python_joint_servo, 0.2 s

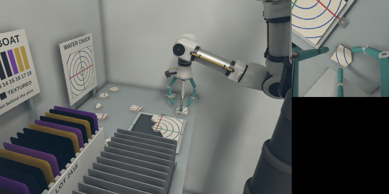R joints -26 -3 46 127 17 -106 72, 93 -488 845, -1 1 -100, -36 -93 0, 69, tips 0 -41 199, 35 20 199, -36 21 199. Torso joints 539. Base. Camera 458 304 1337, -21 -86 -47, -97 23 1
arm.servo_j([-0.448, -0.046, 0.804, 2.208, 0.292, -1.858, 1.257])
arm.gripper.move(0.069)
arm.move_thumb(0.000, -0.041, 0.199)
arm.move_index(0.035, 0.020, 0.199)
arm.move_middle(-0.036, 0.021, 0.199)
torso.move(0.539)
base.move(0.000, 0.000, 0.000)

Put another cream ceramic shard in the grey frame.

arm.servo_j([-0.366, -0.111, 0.905, 2.178, 0.221, -1.854, 1.457])
arm.gripper.move(0.070)
arm.move_index(0.036, 0.021, 0.199)
arm.move_middle(-0.037, 0.021, 0.199)
